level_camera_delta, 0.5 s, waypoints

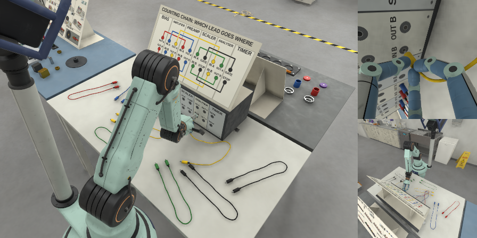R 58 860 812, 33 56 76, -67 70 -23, 8, tips 0 -20 147, 8 -2 141, -7 -2 141. Base. Camera 925, 0 72 69, 100 0 0

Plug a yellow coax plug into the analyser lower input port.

R505501508500500500503t500500500i484498490m517498489 B499500500
